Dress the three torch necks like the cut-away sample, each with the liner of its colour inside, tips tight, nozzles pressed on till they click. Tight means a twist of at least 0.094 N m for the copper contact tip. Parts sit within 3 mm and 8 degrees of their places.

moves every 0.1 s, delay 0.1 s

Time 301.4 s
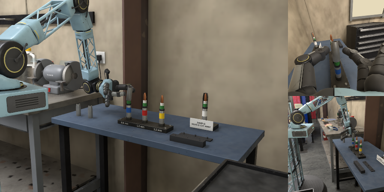C512 R480571619573500432432515428038t500468676i530624657m500530678r470624657e416463627

R500482500
R500478499
R501479500507500503500
R501483500518501507500
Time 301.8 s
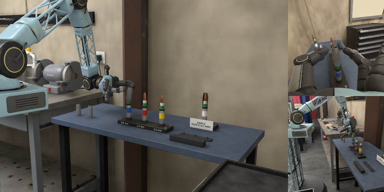C512 R480563619573503432432516428042t500466676i530625657m500531678r470625657e414456622

R501487499528503511500
R501489498532504513500
R501491498533506514500
R501491498533508515500
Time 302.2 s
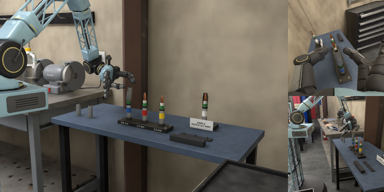C512 R480559618566541437425532441042t500466676i530625657m500531678r470625657e415435602

R502492498533510516500
R503492498533511517500
R503492498531512517500
R504493497528512517500e494475453
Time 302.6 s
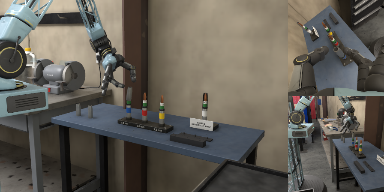C512 R480558618549573453413535465042t500466676i530625657m500532678r470625657e415419579

R504495498526512517500e494481461
R504497498524512517500e501487465
R505500497522512517500
R505503496520512517500e513496473
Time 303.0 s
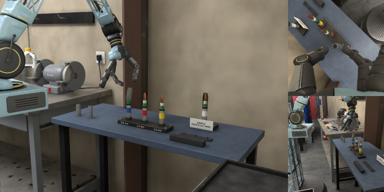C512 R480557618524594475403522491042t500466676i530625657m500532678r470625657e415413565

R505506496519512518500e513500482
R504509497517512517500e514503489
R504516497512508512500e516506497
R503522498
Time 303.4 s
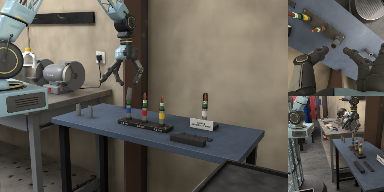C512 R482560617499600498401499511042t500466676i530625657m500532678r470625657e420414560

R500523499
R500518500
R500510499
hold
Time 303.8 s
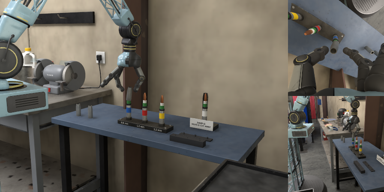C512 R482567617497600500401497511042t500466676i530625657m500532678r470625657e424417562

hold
hold
hold
R500503500
R500506500t500504499i500498502m500494498r500498502
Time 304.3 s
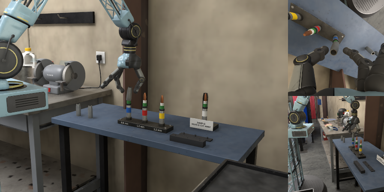C512 R482568617497600500401498511042t500466676i530625657m500532678r470625657e424417562

R500506500t500501500i500500499m500499500r500500501
R500504500t500504501i500500499m500497501
Rt500504500i500501499m500497501
Rt500504500m500496500
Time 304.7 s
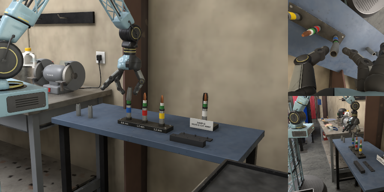C512 R482570617497600500401497511035t500469676i530624657m500528678r470624658e425417563

Rt500505500m500495500r500501499
Rt500505500m500495500
Rt500505500m500495500
Rt500505500m500495500
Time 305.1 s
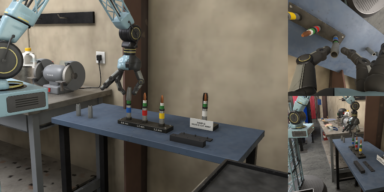C512 R482570617497600500401498511026t500474676i530625657m500523678r470623659e425417563

Rt500505500m500495500
Rt500503499m500495498
Rt500509496i500494505m500484493r500498501
R500500500500500499500t500518493i500493506m500472487r500495504
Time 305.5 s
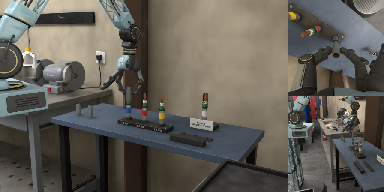C512 R482570617497600500401498511021t500476676i530624657m500520678r470623659e425417563

R499501501499500498500t500525489i500492506m500463481r500493506
R499501501498500498500i500492506r500494504
R500502500t500525489i500492506m500462481r500495503
R500505500i500492505m500462480r500496503
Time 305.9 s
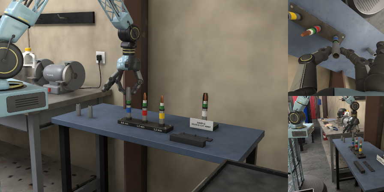C512 R482570617500600498401500511018t500478675i530614665m500519677r470612667e424417564

R500508500i500492505r500492505
R500510500i500492505
R500511500i500492505r500497502
R500514499i500492504m500462481r500497502
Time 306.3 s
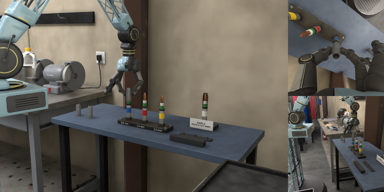C512 R482572617500600498401500511017t500479675i530605671m500519677r470604672e425418565

R500515500i500493504
R499513500i500494503r500499500
hold
R500505500r500499500
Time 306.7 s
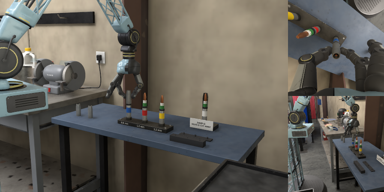C512 R482575617500600498401500511017t500479675i530596676m500519677r470602673e427419566

R500503500r500496502
R500500500
R500498500r500496502
R500498500
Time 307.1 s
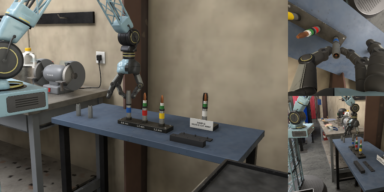C512 R482574617499600498401500511018t500479675i530595676m500519677r470597676e426419566

hold
Rm500462480r500498501
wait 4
R500497500
hold
hold
Rt500519492m500470486
R500498500t500506498m500489497
R500499500t500499500m500500501
Rm500500499
Rm500500499
R500499500t500500499m500500499
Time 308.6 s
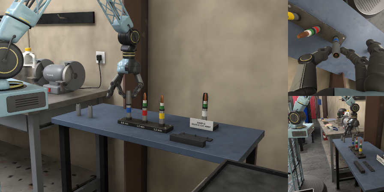C512 R482574617499600498401500511022t500476675i530595676m500522678r470597676e426419565

R499494500t500497500m500502500
R499488502t500492500i500510495m500507500r500509495
R499487509t500491500i500517491m500507500r500517490
R499490518t500495500i500517490r500520487
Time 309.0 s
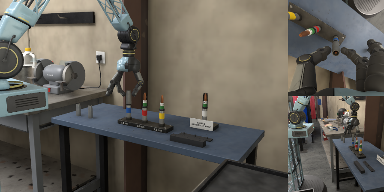C512 R482570618500600498401500511034t500470675i530604672m500527678r470605671e425418565

R498496529i500515490r500516489
R496500535i500512491r500512491
R491504533500501500500i500510492r500507494
R486505528500504500500
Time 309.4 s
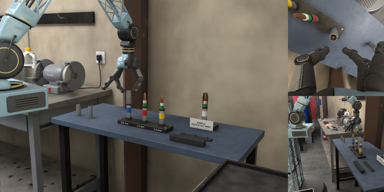C512 R479570632499600498401500512038t500468675i530622659m500529678r470622659e425420571

R478505523500512499500i500503497r500502498
R471507519501521499500i500502498r500504496
R464508514501529499500
R462508509501534499500i500504497e472495515
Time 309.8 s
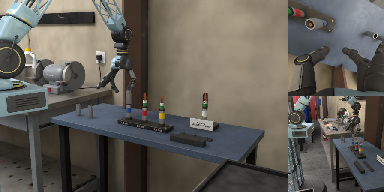C512 R469573639500600498407501537038t500468675i530622659m500529678r470622660e419420577

R461507506501537500500r500505496e470494514
R462507504501538500500i500502498
R464506502501538500500r500503498
R465507500501537500500
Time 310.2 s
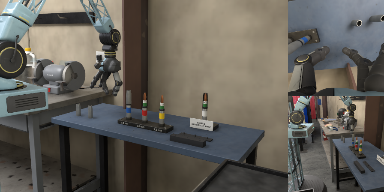C512 R454576640500600500438500579038t500468675i530625656m500529678r470626656e408418582

R464507501501537500500
R462509501501537501500
R461510501501535501500
R462512501501530500500
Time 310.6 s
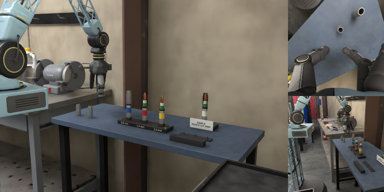C512 R439579641500600502485498599038t500468675i530625656m500529678r470624658e398417586

R470513500501522500500
R479514500500514500500
R490514500500507501500
R496513500
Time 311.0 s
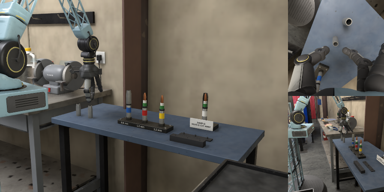C512 R429585641501600502509498600038t500468675i530625656m500529678r470624658e392418590

R500508500
hold
hold
R500500500
hold
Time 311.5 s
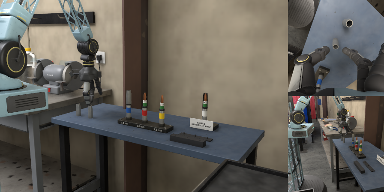C512 R430587641500600502509498600038t500468675i530625656m500529678r470624658e394419591

hold
hold
R500501500
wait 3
R500508499
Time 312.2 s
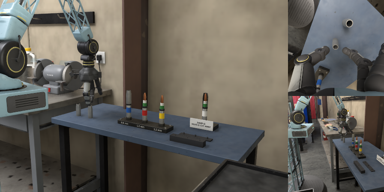C512 R430587641500600502509498600038t500468675i530625656m500529678r470624658e394419591

R500517499500500499500
R500522499
R500521500t500501500m500498500
R500517500t500500501m500499500r500501499
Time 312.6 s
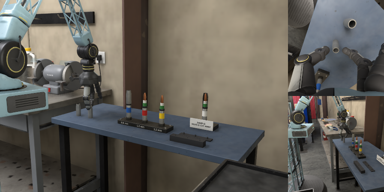C512 R429594641501600502509498600037t500469675i530625656m500529678r470624658e397423597

R501513500t500504499i500497503m500492498r500499500
R500508500t500501500i500499500m500499500r500501499
R500505500t500503500m500497500
R500503500t500504501m500497501
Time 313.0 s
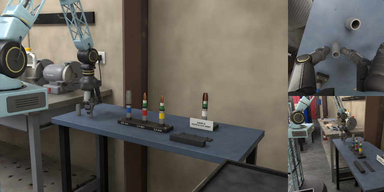C512 R430599641501600502509498600032t500470675i530621660m500526678r470621660e398426599

hold
Rt500505500m500496500
Rt500505500m500495500
Rt500505500m500495500
Rt500502499m500497499
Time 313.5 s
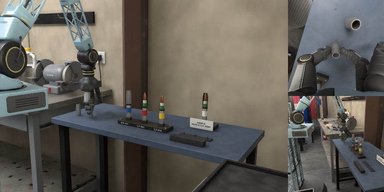C512 R430599641501600502509498600021t500476676i530619662m500521679r470622659e399426600

Rt500509497i500503497m500487495r500499500
R500496499t500516493i500499501m500476489r500496503
R500489499t500519492i500496503m500472487r500493506
R502480498i500494504r500494505
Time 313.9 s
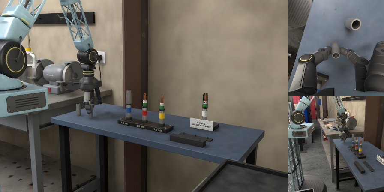C512 R430597641501600502509498600018t500478675i530616664m500519677r470615665e398425598

R504473496i500494504m500472487r500495503
R508469492i500497502r500496503e489483477
R512468488r500498501e491482475
R517469484e496484473
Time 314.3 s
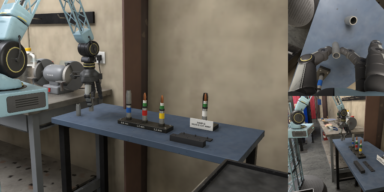C512 R432586638501600503509497600018t500478675i530605672m500519677r470608670e394418589

R521472480e500485473
R526474474i500503498r500496502e502487472
R530475470499502500500r500494503
R535476467500506500500r500494503
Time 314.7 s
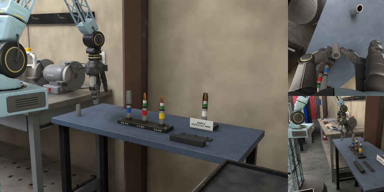C512 R442575628501600502509497600018t500478675i530605672m500519677r470605672e395412578

R537476467500512500500r500494503
R538477469500516500500r500494503
R539478473499519500500
R541479476499519500500i500502498r500495502
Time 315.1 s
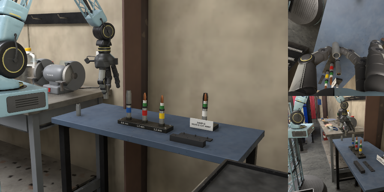C512 R457566616501600503529497596018t500478675i530605672m500519677r470598675e397409569

R544478479499518500500
R547477482500514500500
R548477485500510500500
R549478488
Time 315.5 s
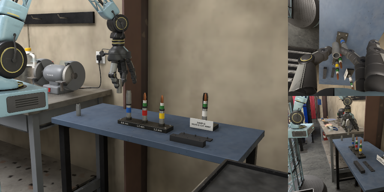C512 R476557608501600502548497588018t500478675i530602674m500519677r470595676e401409566

R549480489499502499500
R547484491e517508508
R542490492e518509509
R533498494e518509509
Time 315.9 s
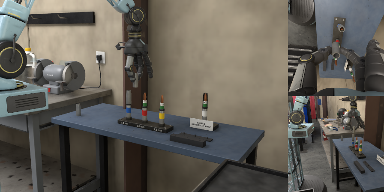C512 R494550605502600502550498587018t500478675i530602674m500519677r470595676e408412568

R525506495e517509508
R515512497
R507514499
R502511499
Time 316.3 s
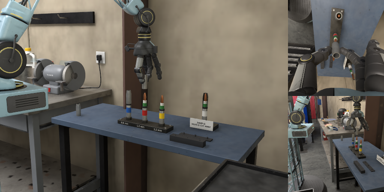C512 R502554603502600501550498587018t500478675i530602674m500519677r470595676e414415571

R500505500
hold
hold
hold
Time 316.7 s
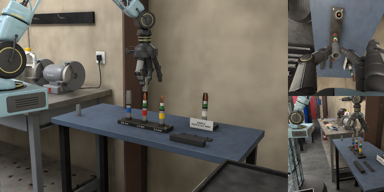C512 R502555603502600502550498587018t500478675i530602674m500519677r470595676e414416572

R499508500501500499500t500521492m500467484
R498516500502500498500t500524490m500463481
R499521500m500462480
R500520500t500524489
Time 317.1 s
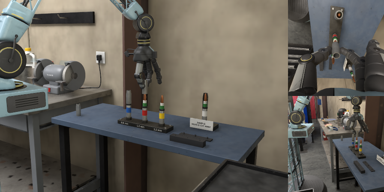C512 R501560603504600503550495587017t500478675i530601674m500519677r470595676e416417572

R500519500
R500516500
R500511500
R500508500
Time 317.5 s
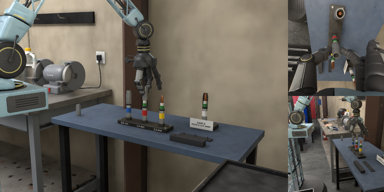C512 R501567603504600503550495587017t500478675i530601674m500519677r470595676e419419575

R500507500
R500508500
R500510500
R500511500
